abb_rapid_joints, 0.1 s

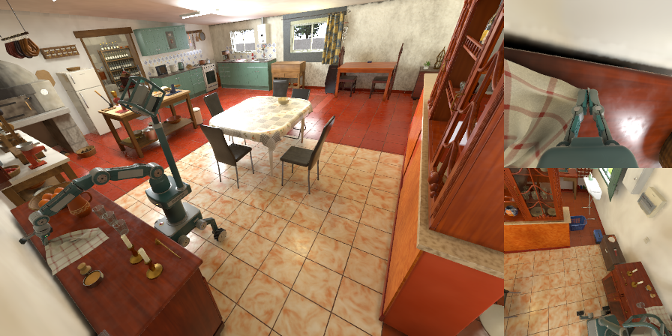R joints 3 58 49 -14 55 -14, 763 -81 39, 30 -22 -93, 25 -92 30, 2. Base. Camera 614 1484 1000, -64 -53 -56, -58 81 -10
MoveAbsJ [3.2,58.2,49.2,-14.4,54.5,-13.6], vmax, fine, tool0;
g_MoveTo 1.7;
Set_base [0.0,0.0,0.0];

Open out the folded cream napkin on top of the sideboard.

MoveAbsJ [3.1,58.5,49.1,-15.3,54.3,-12.5], vmax, fine, tool0;
g_MoveTo 0.0;
Set_base [0.1,0.0,0.0];
